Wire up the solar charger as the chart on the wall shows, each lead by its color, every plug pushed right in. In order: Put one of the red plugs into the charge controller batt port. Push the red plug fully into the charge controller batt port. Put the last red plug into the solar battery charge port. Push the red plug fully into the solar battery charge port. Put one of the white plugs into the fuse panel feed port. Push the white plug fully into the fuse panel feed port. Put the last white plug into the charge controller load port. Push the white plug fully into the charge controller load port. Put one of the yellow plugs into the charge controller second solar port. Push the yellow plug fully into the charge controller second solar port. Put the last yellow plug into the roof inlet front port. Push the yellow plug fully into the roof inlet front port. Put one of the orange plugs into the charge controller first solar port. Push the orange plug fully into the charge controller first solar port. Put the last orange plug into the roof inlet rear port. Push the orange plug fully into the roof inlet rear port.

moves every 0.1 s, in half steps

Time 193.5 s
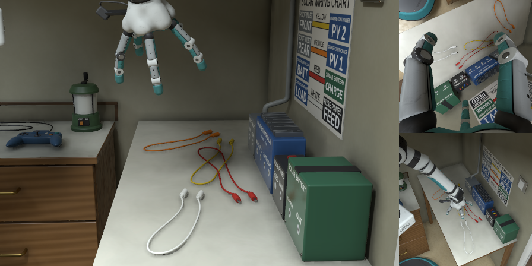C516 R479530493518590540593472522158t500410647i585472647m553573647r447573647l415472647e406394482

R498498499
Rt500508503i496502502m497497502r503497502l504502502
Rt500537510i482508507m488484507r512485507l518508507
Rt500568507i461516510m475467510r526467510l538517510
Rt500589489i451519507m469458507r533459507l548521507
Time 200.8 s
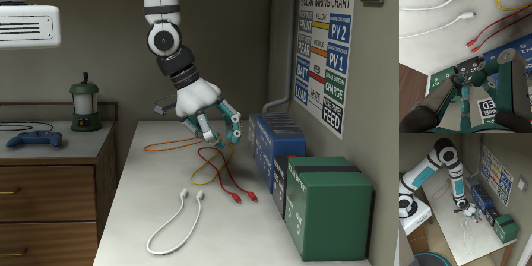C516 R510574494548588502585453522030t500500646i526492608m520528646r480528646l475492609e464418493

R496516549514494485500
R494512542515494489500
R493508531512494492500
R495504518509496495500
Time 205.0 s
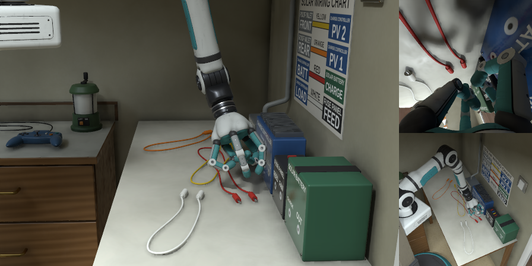C516 R527599509531582452545443431041t500528600i526492608m516523646r483523646l475492609e475451526

R500554500
R498550501499498498500
R498538499
R498526499
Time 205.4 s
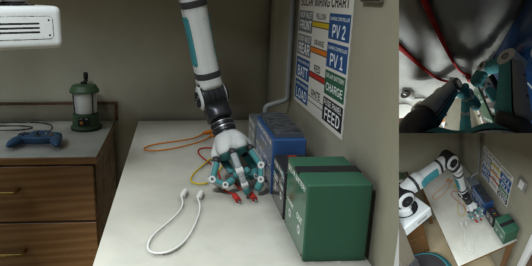C516 R527609510532582452546442432041t500528600i526492608m516523646r483523646l475492609e477460527

R499514498
R499506498
hold
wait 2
Rm495493501r505494501
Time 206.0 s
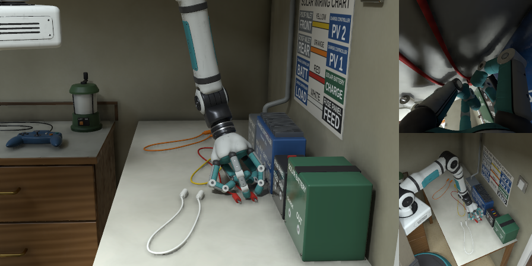C516 R527610510533582452545442432041t500528600i526492608m516523646r483523646l475492609e477462527

hold
Rm495493500r506493500
Rm496494498r506493498
Rm494491496r508491497
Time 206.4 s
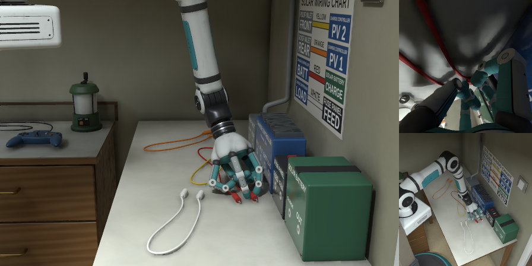C516 R528610509533582452545442432032t500528600i526492608m513517648r487517648l475492609e477462527

Rm491490495r509491496
Rm489490494r511491495
Rm488492494r512493493
Rm487495494r512496494
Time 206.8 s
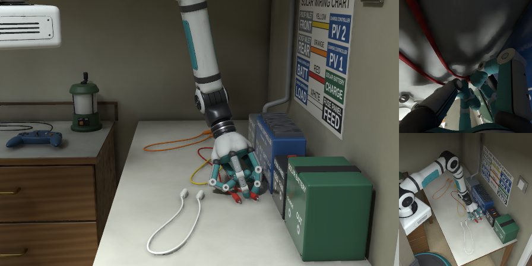C516 R528610509533581452545442432026t500528600i526492608m512512647r488513647l475492609e477462527

hold
hold
R498496499
R498486499501498502500
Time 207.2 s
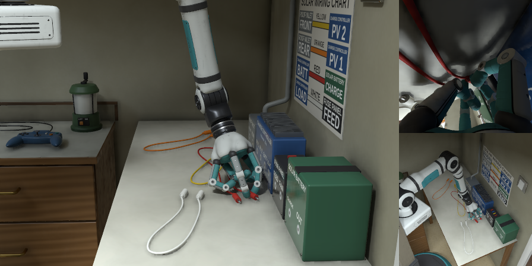C516 R528610510533581452545442432025t500528600i526492608m512511646r488513647l475492609e477462527

R496468501501496502500
R495452504500492500500
R487438512500482500500
R477434520500470500500
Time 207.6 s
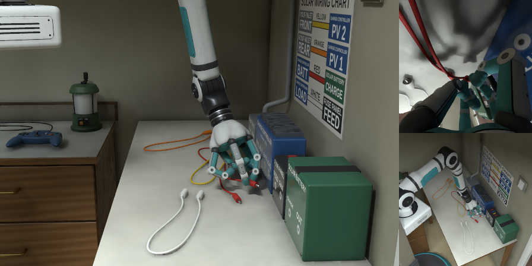C516 R526600511536582455551442436024t500528600i526492608m511509645r488513647l475492609e475452527

R469438528500456500500
R460450535500446500500
R463464538500440500500
R472478540500436500500
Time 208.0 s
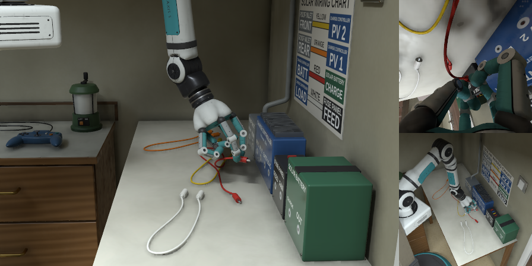C516 R519589519550582471571442460024t500528600i526492608m511509645r488513647l475492609e469439528

R491492540501436502500
R510502539502440501500
R524506530502450499500
R530508522500462500500
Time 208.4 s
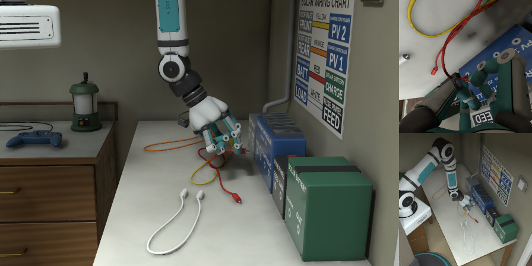C516 R520589528557582495582443493024t500528600i526492608m511508645r488513647l475492609e470437525

R530506516500476500500
R523502508502486499500
R513500502
hold
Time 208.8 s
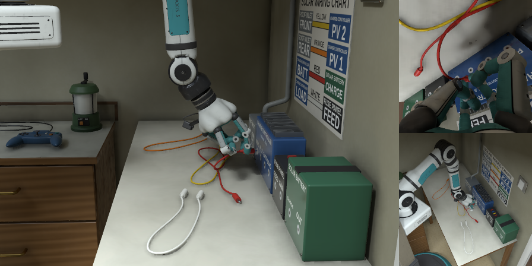C516 R526590531557582502582443503024t500528600i526492608m511508645r488513647l475492609e472439523

R499498498
hold
R500500500
R500510500500506500500
R502524499500514500500
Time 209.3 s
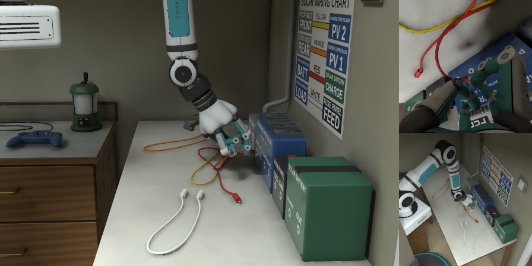C516 R526592531557582500582443500024t500528600i526492608m511508645r488513647l475492609e472440523

R504536501500522500500
R509540502500524500500
R513530500500516500500
R516514499500508500500
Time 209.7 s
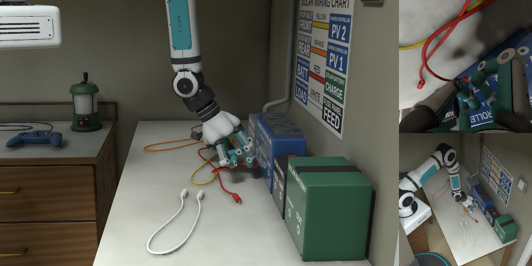C516 R528599531557582493581443489023t500528600i526492608m511508644r488513647l475492609e474448527

R516502499
R516498499
R515498500
R515496500
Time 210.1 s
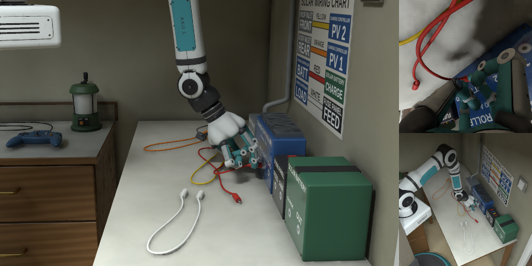C516 R531600531556582492581443489022t500528600i526492608m510506643r487512646l475492609e474449527

R515496500
R513496500
R504498499
R498498499
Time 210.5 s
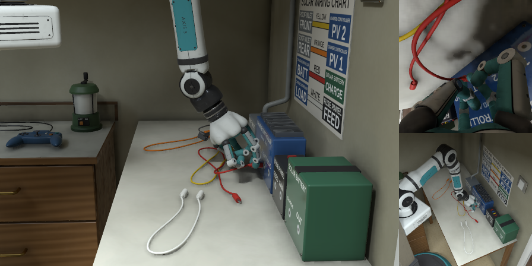C516 R532600532556582492581443488021t500528600i526492608m509504642r487510646l475492609e474449527

R496500499
R493500498
hold
R496498499
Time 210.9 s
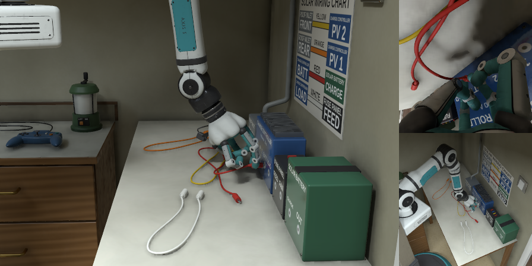C516 R532600532557582492581443489022t500528600i526492608m510506644r488513647l475492609e474449527

hold
hold
Rm505507500r495507500
hold
Rr495506499
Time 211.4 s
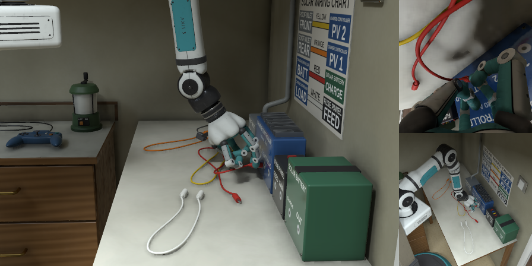C516 R531600532557582492581443489029t500528600i526492608m513511643r485517646l475492609e474449527

Rm504507499r496506500
Rm504509501r499503500
Rm502508502r501502501
Rm500505503r502500500
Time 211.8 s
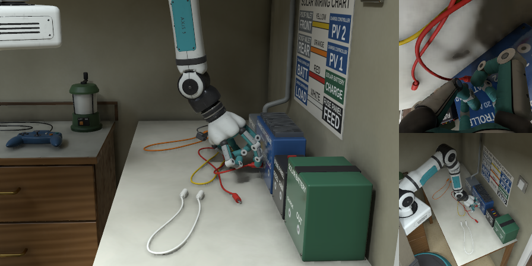C516 R531600532557582492581443489039t500528600i526492608m517520644r482522646l475492609e474449527

Rr502500500
hold
Rm499500501
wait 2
R493500496500490500500
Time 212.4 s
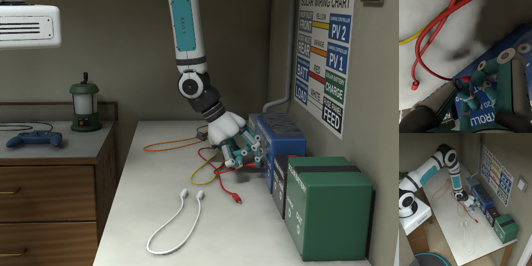C516 R531600532557582492581443489039t500528600i526492608m516522647r484522646l475492609e474449527

R484502494500480500500
R479504494500478500500
R481504493500478500500
R488502495502486499500
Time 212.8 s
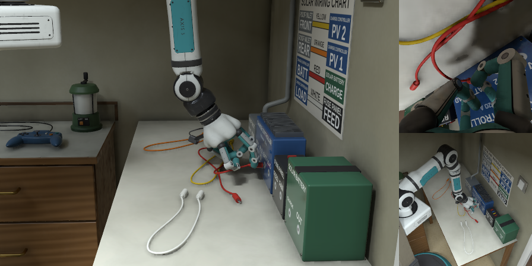C516 R528601531557582500582443501039t500528600i526492608m516522647r484522646l475492609e475449524

hold
hold
hold
hold
hold
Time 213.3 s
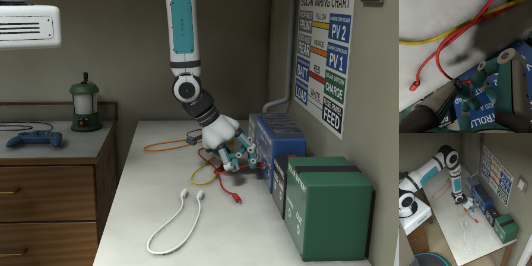C516 R527601531557582502582443503039t500528600i526492608m516522647r484522646l475492609e476449523

R501498496
hold
hold
hold
Rm495493500r505494501
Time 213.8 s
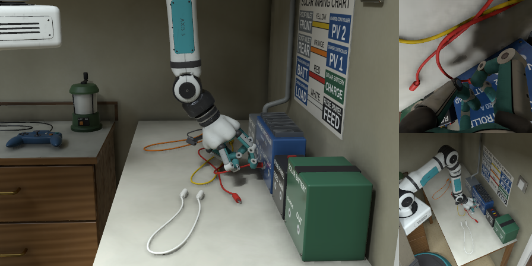C516 R528601531557582502582443502038t500528600i526492608m515522647r484522647l475492609e476449523

hold
Rm495493500r505493500
Rm495493500r505493500
Rm495494500r505494500
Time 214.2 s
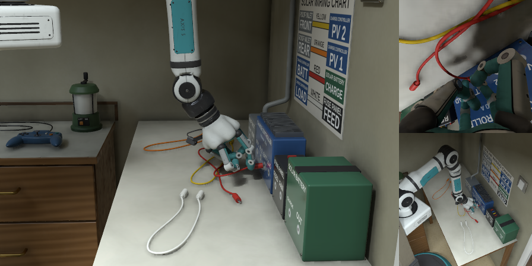C516 R528601531557582502582443502025t500528600i526492608m510513648r489514648l475492609e476449523

Rm494494499r506494499
Rm493494499r507494498
Rm492493497r509492496
Rm491493495r511492494
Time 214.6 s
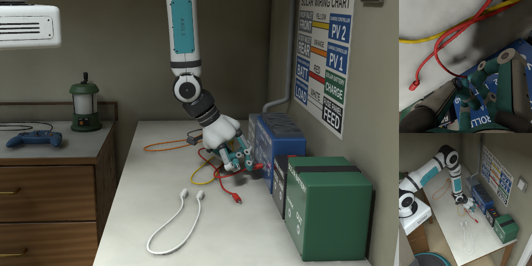C516 R528601531557582502582443502019t500528600i526492608m508509649r491509649l475492609e476449523

hold
hold
hold
R504498501
R513496500498500501500
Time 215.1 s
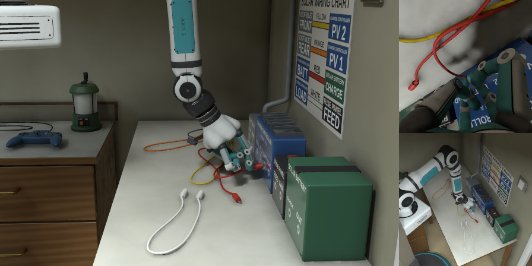C516 R529601531557582502582443502017t500528600i526492608m508507648r491507648l475492609e476449523

R519492501m500505499r502504499
R523492501m498511501r502511501
R527490500m494514501r506514501
R530488501m496516503r505516502
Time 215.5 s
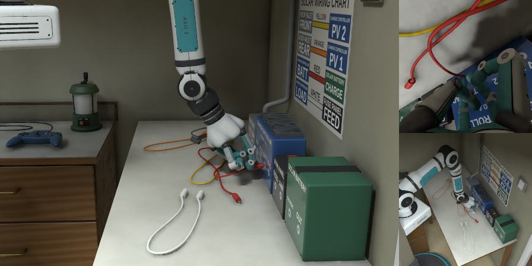C516 R530600531556583501583444503015t500528600i526492608m509503643r491503643l475492609e476449523

R528488502m498519505r502519505
R519492501m499522507r501521507
R502500499
R489504499
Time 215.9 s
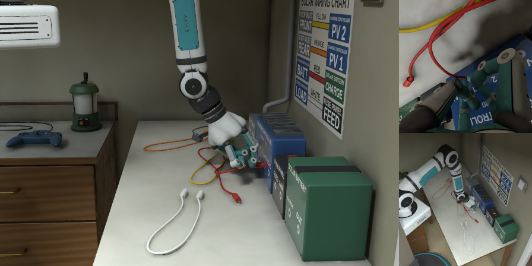C516 R530599531556583501583444503019t500528600i526492608m509508644r491508645l475492609e476448523

R494504500
hold
Rm497492499r504493499
Rm498491499r503492499
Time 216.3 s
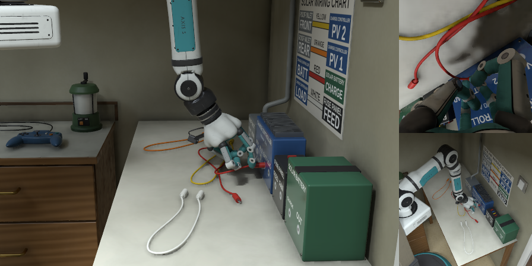C516 R529600531557582501582443503024t500528600i526492608m509513647r490513647l475492609e476448523

Rm505504501r496505501
Rm502508500r499509500
Rm499511500r502511500
Rm497512499r504513499
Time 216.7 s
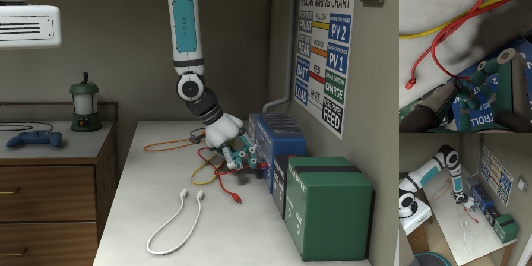C516 R530600531557582501582443503027t500528600i526492608m511514646r488514646l475492609e476449523

Rm495513499r505513499
Rm495514498r504513498
Rm497514499r501513499
Rm508498502r492497502
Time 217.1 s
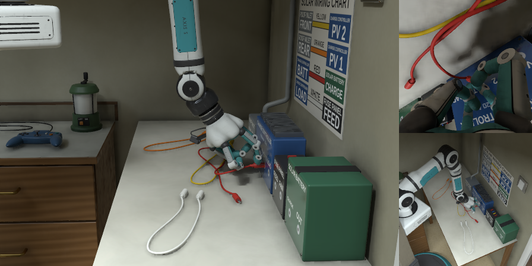C516 R530600531557582502582443503043t500528600i526492608m507529645r492529645l475492609e476449523

Rr492494502
Rm507494501
hold
hold
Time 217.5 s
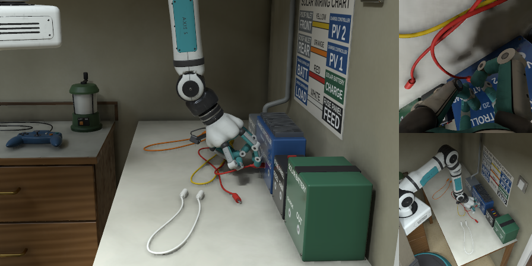C516 R530600531557582502582443503041t500528600i526492608m516523647r484523647l475492609e476449523

R495490497
R489480497
R484470494500504500500
R478464488500512500500
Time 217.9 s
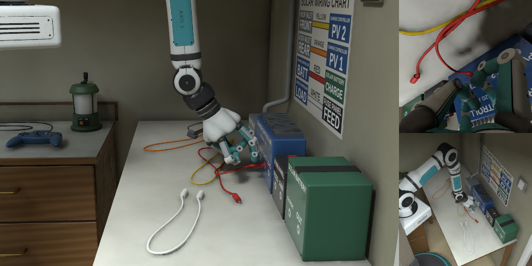C516 R528595530557582500582443501041t500528600i526492608m517523647r484523647l475492609e474445523

R470464478500526500500
R465468469500540500500
R467478460500552500500
R471490452499560498500
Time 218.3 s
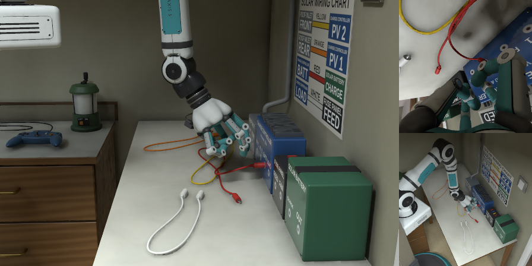C516 R521590523555582483578443475041t500528600i526492608m517523647r483523647l475492609e470438526

R478498448499566498500
R486502446498568501500
R498510446499568502500
R509514445500566500500
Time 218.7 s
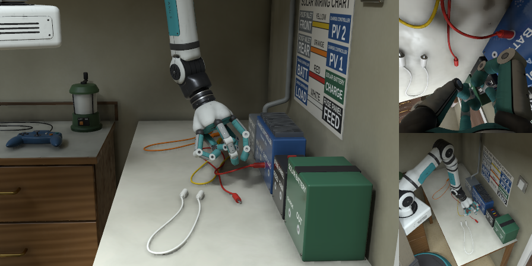C516 R519591511540582459557443441041t500528600i526492608m517523647r483523647l475492609e471440527

R512516450500558500500
R512514457500550500500
R509510468500536500500
R506506479500524500500
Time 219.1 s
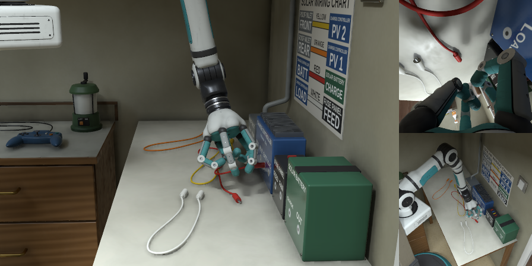C516 R521594503524582448535443426041t500528600i526492608m517523647r483523647l475492609e474446524

R503502489
hold
hold
R498498499
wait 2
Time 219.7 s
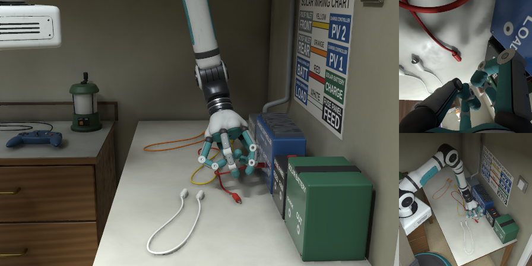C516 R521594502523582447533443425041t500528600i526492608m517523647r483523647l475492609e475447523

R497512505500502500500
R493526512
R491544519500502500500
R490552524500502500500
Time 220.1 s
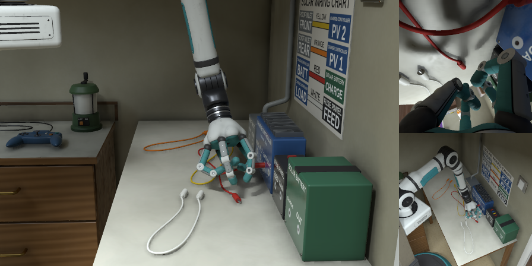C516 R520602505522582447532443425041t500528600i526492608m517523647r483523647l475492609e476452526

R491550519500502500500
R495540512
R497526503
R498516499
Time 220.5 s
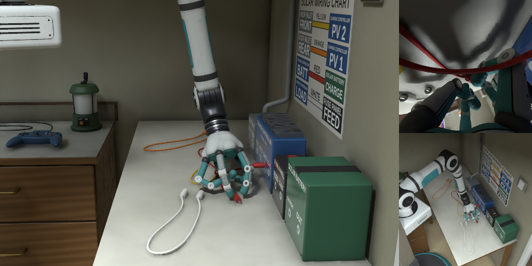C516 R519609508521582446531442424041t500528600i526492608m517523647r483523647l475492609e477461529

R498508499
hold
R500498500
hold
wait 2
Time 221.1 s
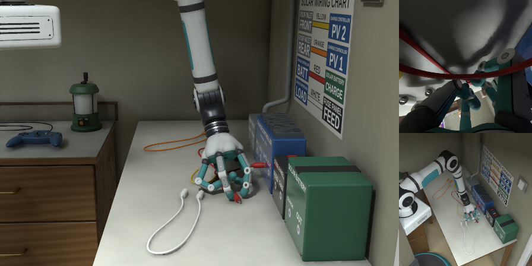C516 R519610508522582447531443424041t500528600i526492608m517523647r483523647l475492609e477462529

Rm495493501r505493500
hold
Rm495492499r505493500
Rm496494498r503495499
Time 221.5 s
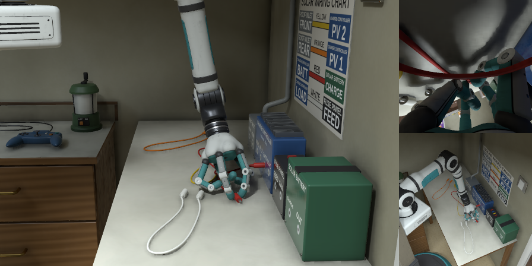C516 R519610508522582447531442424032t500528600i526492608m513518648r487517648l475492609e477462529

Rm494492497r505494498
Rm492491496r507493497
Rm491491495r509493496
Rm490492494r511494495
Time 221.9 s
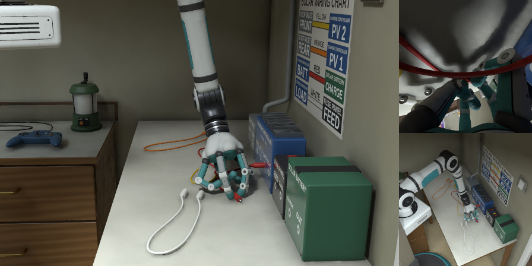C516 R519610508522582447531442424026t500528600i526492608m512513647r488513647l475492609e477462529

Rm489494494r512496494
Rm488497494r512499495
hold
hold
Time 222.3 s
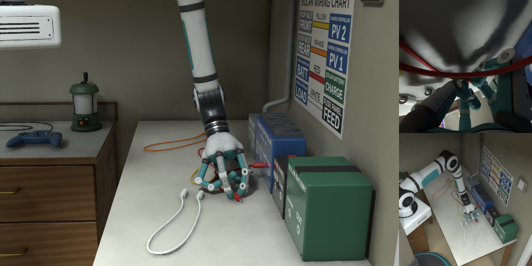C516 R519610508522582447531442424026t500528600i526492608m512513646r488513646l475492609e477462529

R498494499
R497484497
R500468494500496500500
R500454487500492500500
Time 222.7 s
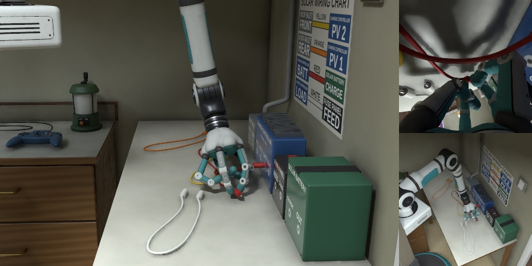C516 R519605507523582447533442425026t500528600i526492608m512512645r488513646l475492609e476458528

R498442473500482500500
R498438459500472500500
R496446447500464500500
R495456441500458500500
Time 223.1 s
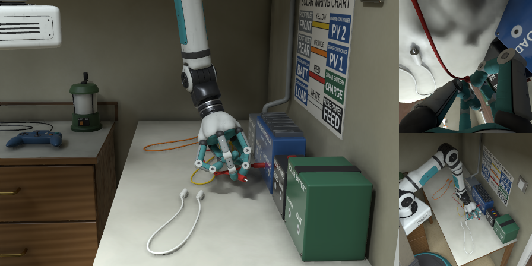C516 R519594498534582454549443434026t500528600i526492608m512512645r488513646l475492609e475445521

R494466439500456500500
R495476441500456500500
R495482441500456500500
R499486440500454500500
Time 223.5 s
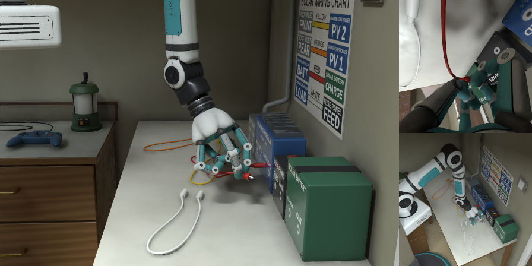C516 R519589486547582467568443454026t500528600i526492608m512512645r488513646l475492609e475437507

R502492437500452500500
R503496434501452498500
R509500433501452498500
R517504432502450499500
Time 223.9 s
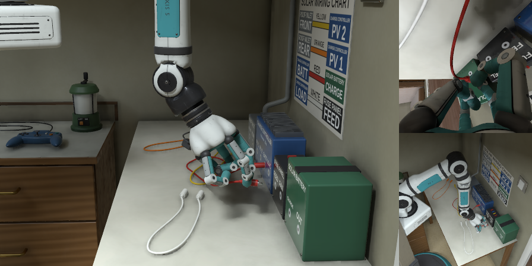C516 R521588472556582486579442480026t500528600i526492608m512512645r488513646l475492609e475436486

R523506437500454500500
R527506446500460500500
R528504460500470500500
R524502474500482500500
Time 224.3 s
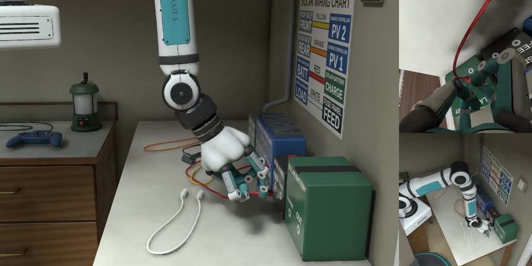C516 R527590462557582501582443501026t500528600i526492608m512512645r488513646l475492609e473438469

R515500487500492500500
hold
hold
hold
hold
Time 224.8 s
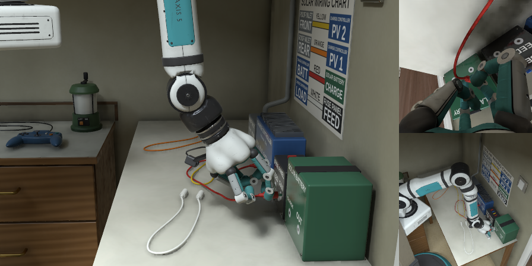C516 R528590461557582502582443502026t500528600i526492608m512512645r488513646l475492609e473439467

hold
R495498504
hold
hold
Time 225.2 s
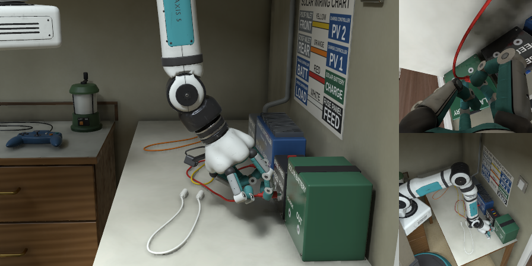C516 R528590462557582502582443502026t500528600i526492608m512512645r488513646l475492609e473439467

hold
hold
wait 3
R500510500
R502524499
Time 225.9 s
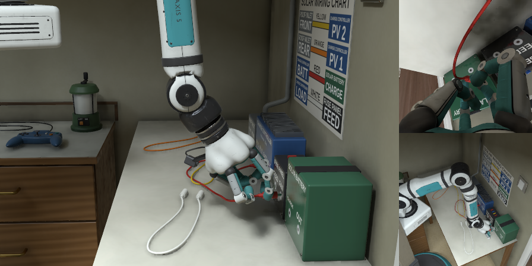C516 R528591461557582502582443502026t500528600i526492608m511512645r488513646l475492609e473440467

R504538501500502500500
R508542500499504498500
R511530501
R515512500
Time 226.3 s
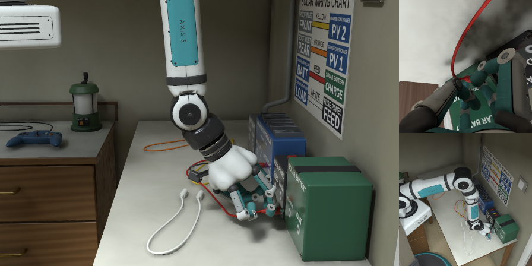C516 R530599461558582501582442501026t500528600i526492608m511512645r488513646l475492609e476448467

R516502499
R515500502
R515496502
R515494502
